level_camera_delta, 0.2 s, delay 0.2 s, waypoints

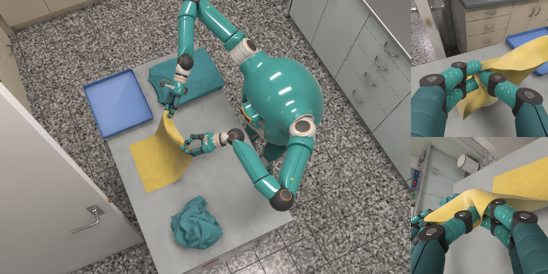R -171 1523 781, -31 51 -80, -39 70 60, 0, tips 0 -6 147, 12 4 147, -12 4 147. L -100 1523 624, -89 46 1, 1 0 100, 0, tips 0 8 146, 12 -6 148, -12 -6 147. Base. Camera 1794, -1 92 40, 100 1 0

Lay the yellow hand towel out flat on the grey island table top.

R504504502501499500500t500519489i500485492m500484493 L504504503500500499501t500482490i500515493m500513494 B500500500
